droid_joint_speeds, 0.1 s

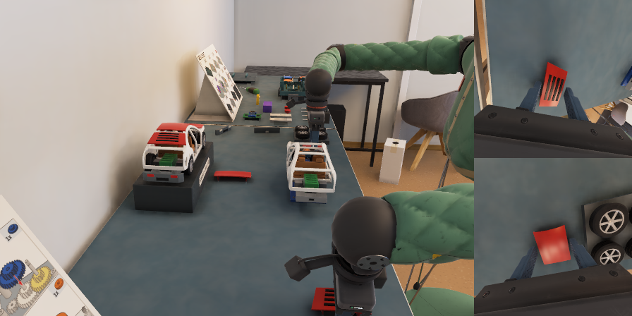R joints 83 30 -91 122 -98 89 -99, 572 28 873, 0 0 -100, 21 -98 0, 64. L joints 75 111 -90 105 120 -74 -2, 419 765 882, 10 -45 -89, 19 -87 46, 46. Torso joints 607. Camera 418 1312 1336, 29 -88 -38, -95 -32 1

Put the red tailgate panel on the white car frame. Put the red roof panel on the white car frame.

[0.00, 0.00, 0.00, 0.00, 0.00, 0.00, 0.00, 0.41, 0.00, 0.00, 0.00, 0.00, 0.00, 0.00, 0.00, 0.58, 0.000]
